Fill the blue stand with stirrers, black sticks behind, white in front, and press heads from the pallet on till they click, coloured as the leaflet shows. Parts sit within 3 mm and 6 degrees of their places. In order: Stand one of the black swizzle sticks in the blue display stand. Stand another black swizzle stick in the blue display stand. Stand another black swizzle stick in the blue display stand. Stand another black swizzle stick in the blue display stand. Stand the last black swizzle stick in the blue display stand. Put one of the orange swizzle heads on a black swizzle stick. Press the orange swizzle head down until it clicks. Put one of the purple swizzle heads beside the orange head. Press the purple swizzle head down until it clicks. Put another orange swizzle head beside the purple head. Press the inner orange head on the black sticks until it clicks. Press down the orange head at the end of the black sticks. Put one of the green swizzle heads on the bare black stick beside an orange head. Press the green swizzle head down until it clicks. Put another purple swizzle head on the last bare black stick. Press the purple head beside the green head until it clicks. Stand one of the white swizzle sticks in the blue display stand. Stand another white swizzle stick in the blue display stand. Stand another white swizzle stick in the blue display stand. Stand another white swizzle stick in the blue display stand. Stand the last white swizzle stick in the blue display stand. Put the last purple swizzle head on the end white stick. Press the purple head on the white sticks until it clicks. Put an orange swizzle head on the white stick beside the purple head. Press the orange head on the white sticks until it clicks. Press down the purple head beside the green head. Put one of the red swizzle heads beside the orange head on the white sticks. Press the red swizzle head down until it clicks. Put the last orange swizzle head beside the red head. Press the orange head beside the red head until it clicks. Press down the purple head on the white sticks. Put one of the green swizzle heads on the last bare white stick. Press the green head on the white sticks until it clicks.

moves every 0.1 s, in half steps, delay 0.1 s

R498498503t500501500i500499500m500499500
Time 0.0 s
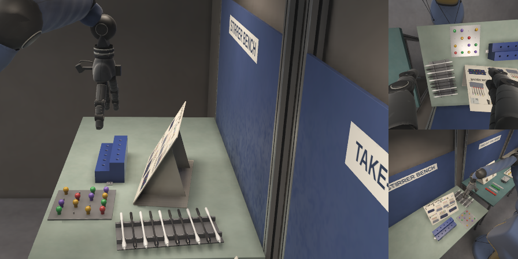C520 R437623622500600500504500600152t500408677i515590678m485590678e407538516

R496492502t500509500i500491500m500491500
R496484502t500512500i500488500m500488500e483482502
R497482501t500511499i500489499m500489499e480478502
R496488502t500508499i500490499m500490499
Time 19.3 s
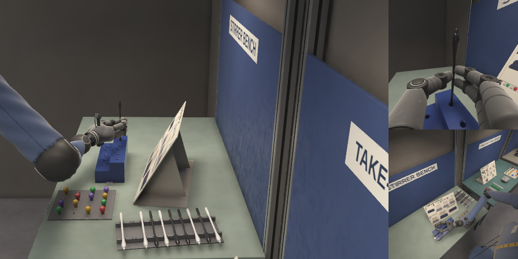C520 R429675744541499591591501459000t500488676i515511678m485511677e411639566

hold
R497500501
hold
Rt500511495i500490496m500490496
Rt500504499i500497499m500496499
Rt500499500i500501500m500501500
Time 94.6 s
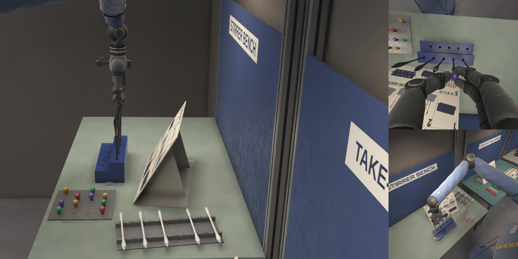C520 R431644733501600500492500600006t500485676i515513678m485514678e441517634

Rt500497500i500503500m500503500
Rt500496500i500504500m500504500
hold
Rt500498500
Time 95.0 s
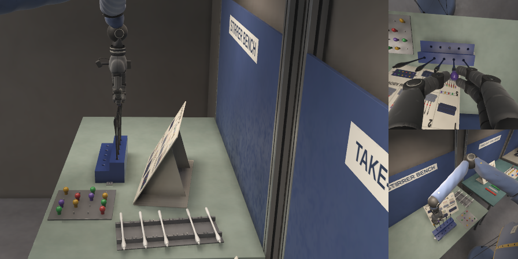C520 R431644733500600500492500600014t500481676i515517678m485517678e441517634

Ri500502500
hold
R497490501
R496486502t500504500i500495500m500496500
Rt500505500i500494500m500495500
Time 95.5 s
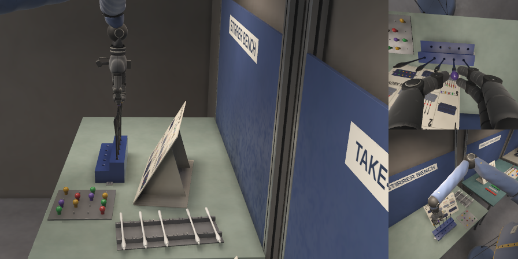C520 R431643733501600500492500600014t500481676i515517678m485517678e441516633

Ri500494500m500495500
R497498501t500505500i500494499m500495500
Rt500505500i500494500m500495500
Rt500501499i500498499m500498499
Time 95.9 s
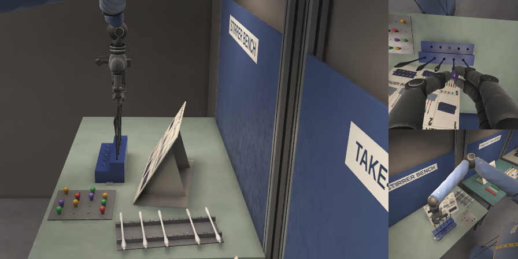C520 R431642733501600500492500600004t500485677i515511679m485512679e441516633

Rt500504498i500496498m500496498
Rt500508496i500494497m500494497
Rt500509496i500493497m500494497
R497500501t500509496i500493497m500493497
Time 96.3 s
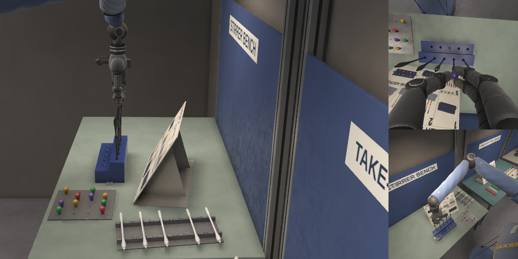C520 R431643733500600500492500600001t500487676i515510678m485510677e441516633

R497504501i500493497m500494498
R497508501
R497514501
R497516501
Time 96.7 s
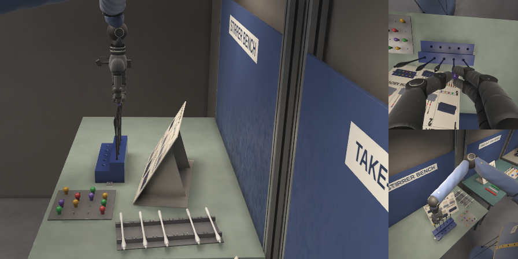C520 R432644733501600500492500600000t500487675i515509677m485510677e442517634

R496518500
hold
hold
hold
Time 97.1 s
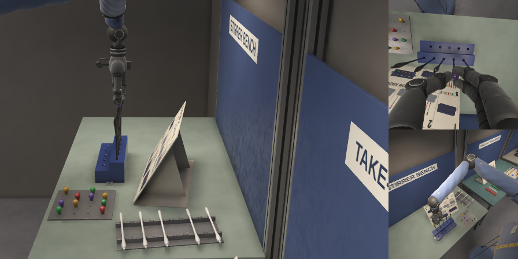C520 R431645733501600500492500600000t500487675i515509677m485510677e442518634

R496508502
R495506504
Rt500505498i500498499m500497499
Rt500499500i500504500m500503500
Rt500495501i500508501m500506501
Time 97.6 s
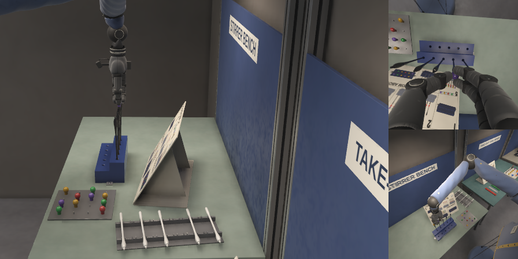C520 R431645734501600500492500600001t500487675i515510677m485511677e442518634

Rt500494501m500506501
Rt500495501i500508502m500506501
R496502500t500498501i500508503m500505502
R496494502i500503501m500502501
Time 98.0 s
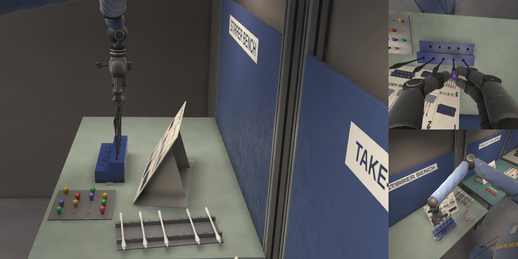C520 R431646733500600500492500600014t500481676i515518678m485517678e442519634

R497482501t500499500i500501500m500502500e497490501
R496468500e497478494
R492454493t500496500i500503500m500503500e497476489
R483442474t500497500e500468468
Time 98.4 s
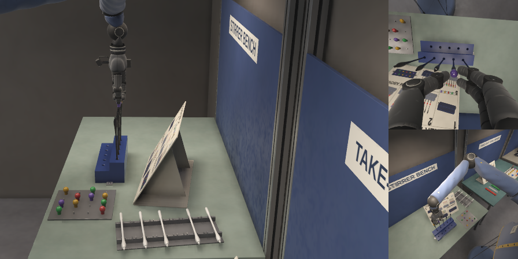C520 R431640733501600500492500600017t500480677i515519678m485519678e441514633

R471438449i500502500e501462445
R457456418e506470425
R446480398e511488412
R442510391e514506411
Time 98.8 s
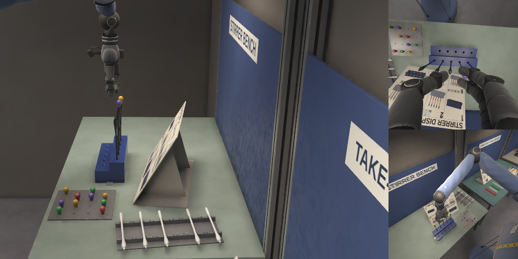C520 R423631717501600501492499600021t500478677i515521678m485521678e442508618

R444534392e514522418
R447556399e516536428
R449568404e516546436
R449578408e516554440
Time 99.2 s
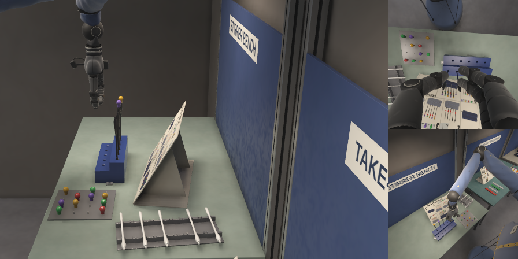C520 R412642695501600500492500600021t500478677i515521678m485521678e445514603

R452580415e514562448
R455586417e514568448
R458590421e512572451
R458594425e510578455
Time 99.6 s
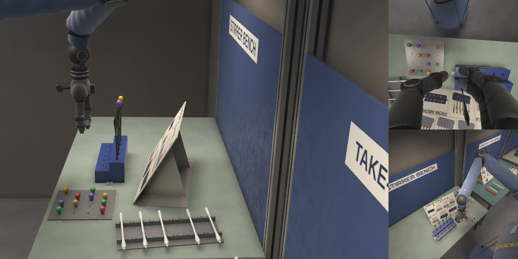C520 R403660678501600500492500600021t500478677i515521678m485521678e447527593

R458598428e508586454
R463602433e505586455
R467602442
R473600455
